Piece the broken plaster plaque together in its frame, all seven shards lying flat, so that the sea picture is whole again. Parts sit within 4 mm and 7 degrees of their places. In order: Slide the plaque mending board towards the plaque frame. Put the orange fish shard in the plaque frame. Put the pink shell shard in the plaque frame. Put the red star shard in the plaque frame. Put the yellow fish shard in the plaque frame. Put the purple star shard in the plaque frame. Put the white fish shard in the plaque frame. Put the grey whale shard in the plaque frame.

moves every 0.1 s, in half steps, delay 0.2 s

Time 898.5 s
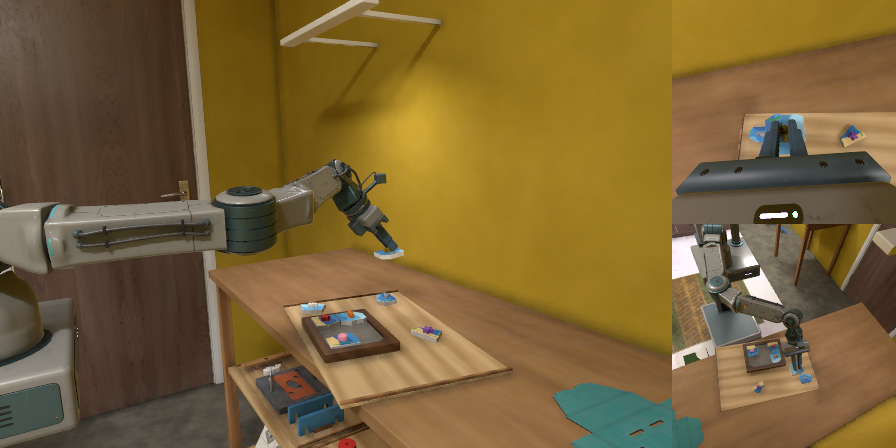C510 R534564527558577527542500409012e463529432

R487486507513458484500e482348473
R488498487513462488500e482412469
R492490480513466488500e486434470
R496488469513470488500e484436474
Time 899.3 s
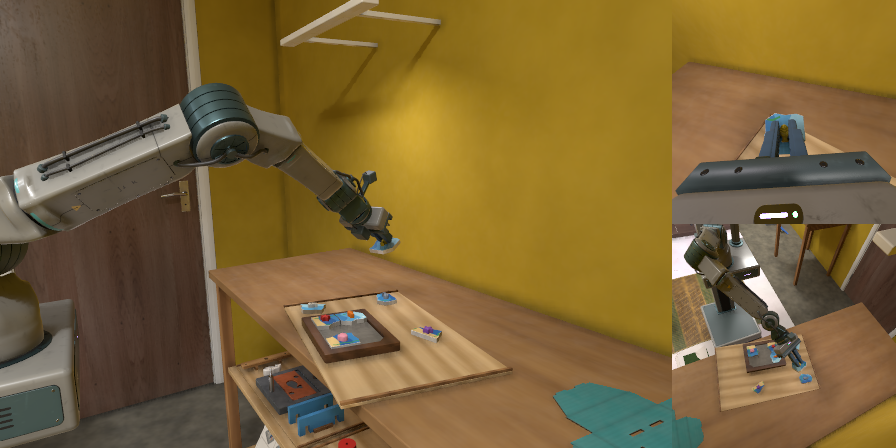C510 R531559527548558566581500441012e458492420

R504484448509492496500e496486464
R497488470506496496500e484470505
R497486474504496496500e476460521
R505478460504498496500e474460516
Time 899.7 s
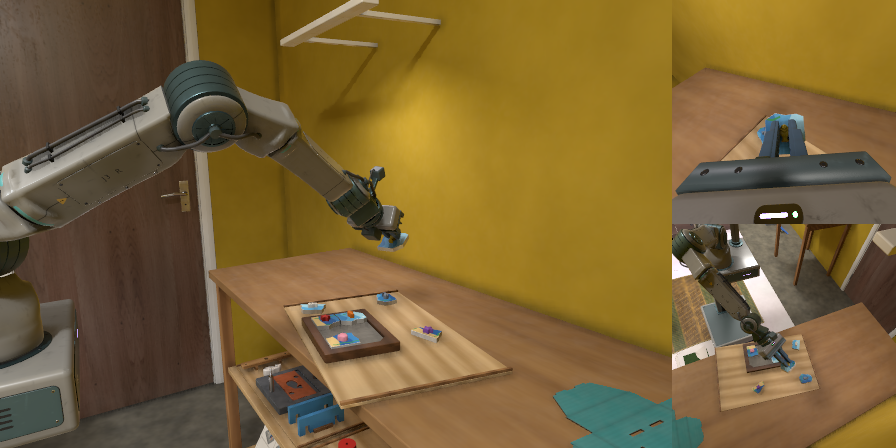C510 R534554515545551574585500448012e456486409

R506472447506498496500e477462506
R506472447506498496500e479468503
R505474455506496496500e484476501
R505480464e490486502
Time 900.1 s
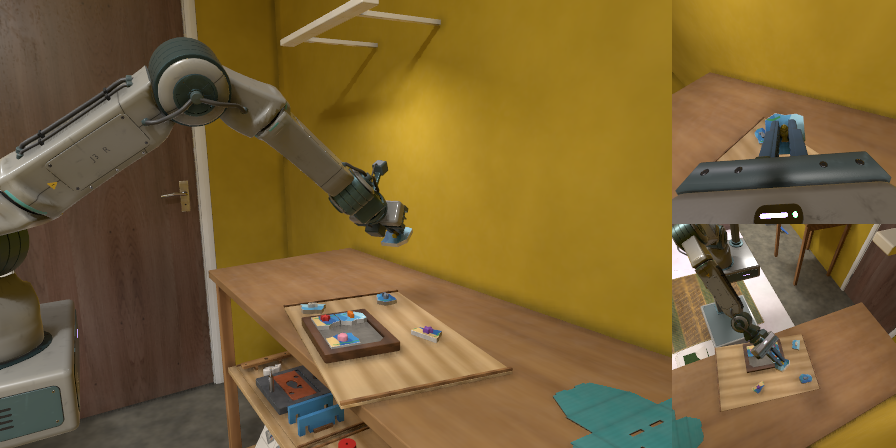C510 R536549507545547576586500450012e451477411

R503486477504500497500e495492502
hold
R497500496
hold
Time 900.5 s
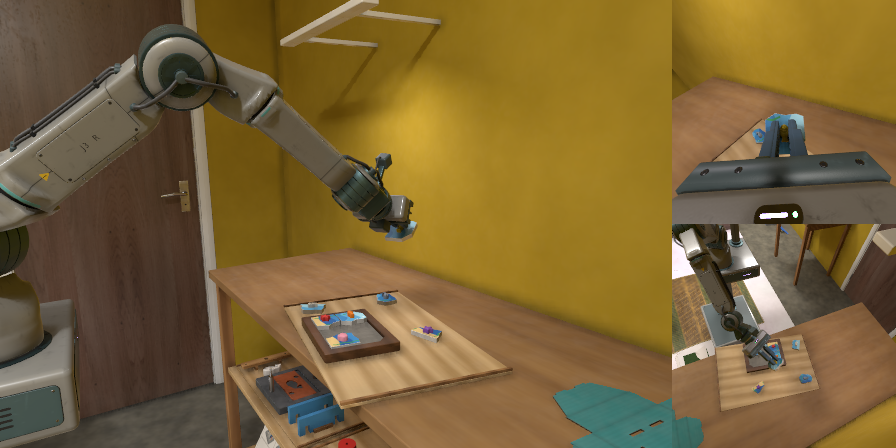C510 R537545501545544578587499451012e448473411

hold
hold
R495496497499498502500
R492492494497494501500
R484490487494488504500
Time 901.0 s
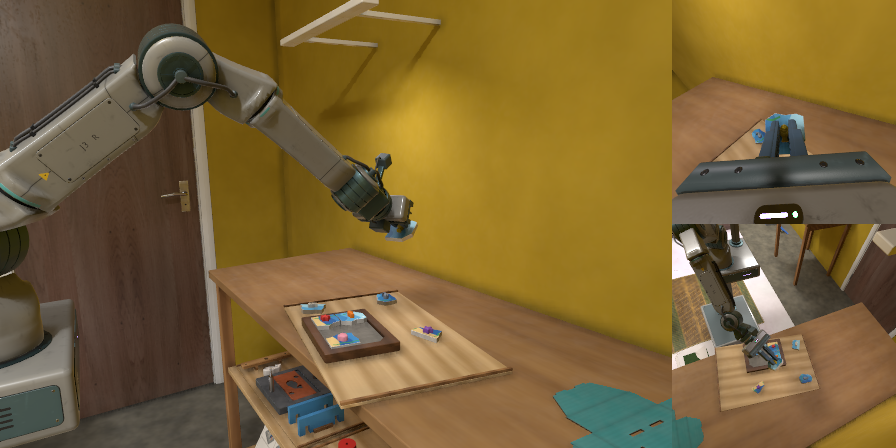C510 R537545501545544578587499451012e447473411

R475494478488480505500
R469498473482472509500
R468504470478468509500
R471518469476466508500
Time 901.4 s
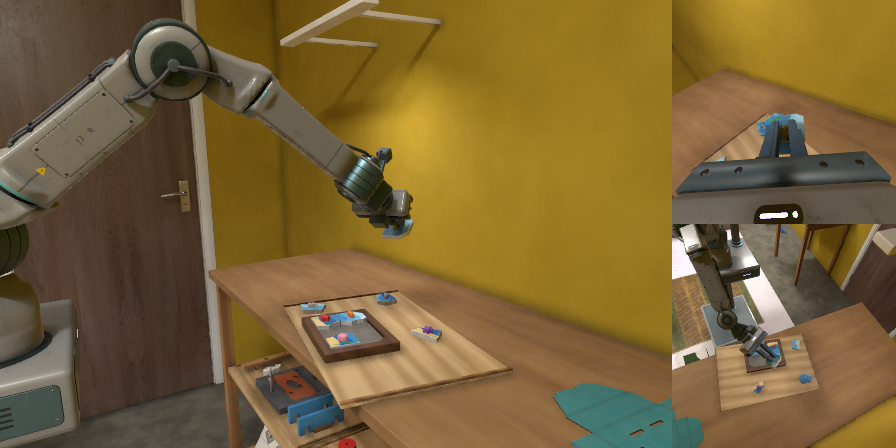C510 R534543498535549580592499460012e445470412

R472532470477466506500
R470552471478466504500
R469564473479468503500
R465574471479468503500
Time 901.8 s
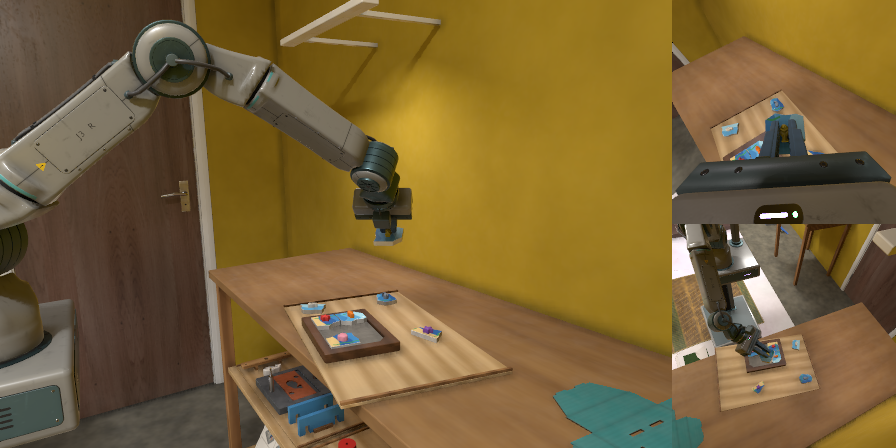C510 R528548493514563576598500482012e444469417

R466576469477466502500
R463576470476466499500
R465574471477466497500
R465574471479468496500
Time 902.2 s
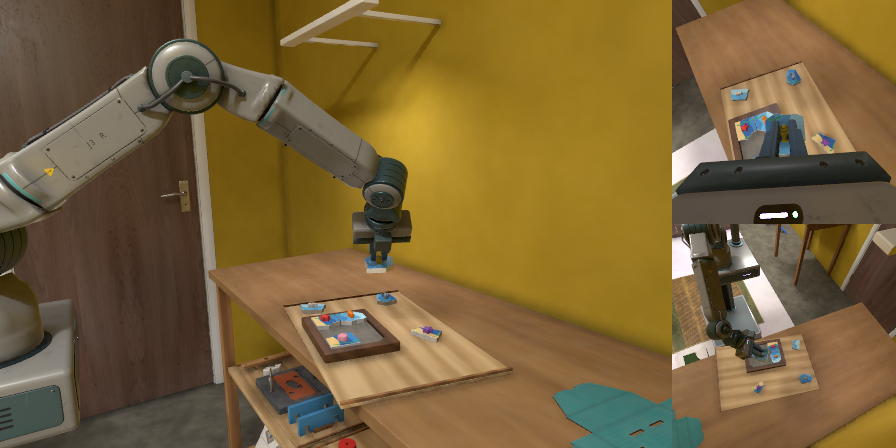C510 R522562487496575566600500506012e448475420

R470574471479470496500
R478574478484478496500e515538532
R487574487490486497500
R495572493495492497500
